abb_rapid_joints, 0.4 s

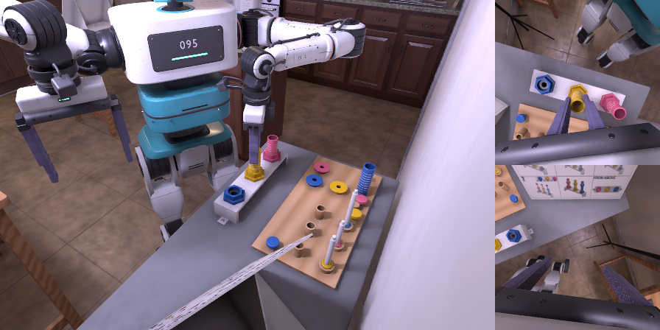R joints -27 127 40 111 -57 85 -139, 393 -299 247, 0 0 -100, 0 -100 0, 128. L joints 94 32 -90 118 94 -89 -39, 363 85 118, 0 -1 -100, -82 57 0, 30. Torso joints 381. Base. Camera 960 -245 626, -69 36 -62, 46 89 0
T_ROB_R: MoveAbsJ [-27.2,127.1,39.9,110.9,-57.3,84.6,-139.4], vmax, fine, tool0;
T_ROB_R: g_MoveTo 128.0;
T_ROB_L: MoveAbsJ [94.2,31.6,-90.4,117.6,94.4,-89.3,-38.8], vmax, fine, tool0;
T_ROB_L: g_MoveTo 30.3;
Set_torso [380.7];
Set_base [0.0,0.0,0.0];

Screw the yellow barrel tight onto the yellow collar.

T_ROB_R: MoveAbsJ [-27.3,127.2,39.9,110.9,-57.3,84.5,-139.4], vmax, fine, tool0;
T_ROB_L: MoveAbsJ [94.1,31.7,-90.5,117.7,93.8,-89.5,-47.7], vmax, fine, tool0;
T_ROB_L: g_MoveTo 0.0;
Set_base [-0.1,0.0,0.0];
